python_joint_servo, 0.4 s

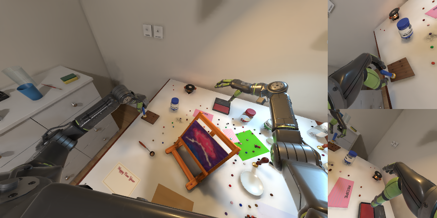R joints 54 28 -13 51 88 -73 -67, 659 -249 167, 28 41 -87, 48 73 50, 96, tips 15 -12 123, 21 106 124, 4 106 125, -13 107 122, -28 104 102. L joints 39 43 -39 107 39 -77 30, 523 221 89, -1 2 -100, -98 19 1, 26, tips 15 -26 124, 24 -68 125, 7 -68 125, -9 -40 66, -22 -39 60. Torso joints 387. Base. Head 10 48. Camera 101 14 592, 66 12 -74, 17 -98 0
right.servo_j([0.947, 0.486, -0.232, 0.888, 1.532, -1.273, -1.169])
right.gripper.move(0.096)
right.move_thumb(0.015, -0.012, 0.123)
right.move_index(0.021, 0.106, 0.124)
right.move_middle(0.004, 0.106, 0.125)
right.move_ring(-0.013, 0.107, 0.122)
right.move_little(-0.028, 0.104, 0.102)
left.servo_j([0.675, 0.755, -0.677, 1.867, 0.681, -1.345, 0.525])
left.gripper.move(0.026)
left.move_thumb(0.015, -0.026, 0.124)
left.move_index(0.024, -0.068, 0.125)
left.move_middle(0.007, -0.068, 0.125)
left.move_ring(-0.009, -0.040, 0.066)
left.move_little(-0.022, -0.039, 0.060)
torso.move(0.387)
base.move(0.000, 0.000, 0.000)
head.move(0.173, 0.837)

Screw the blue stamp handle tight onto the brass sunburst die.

right.servo_j([0.946, 0.486, -0.232, 0.892, 1.532, -1.272, -1.167])
left.servo_j([0.679, 0.617, -0.700, 1.900, 0.357, -1.654, 0.987])
left.move_middle(0.006, -0.068, 0.125)
left.move_ring(-0.009, -0.040, 0.065)
left.move_little(-0.021, -0.039, 0.059)
head.move(0.172, 0.837)
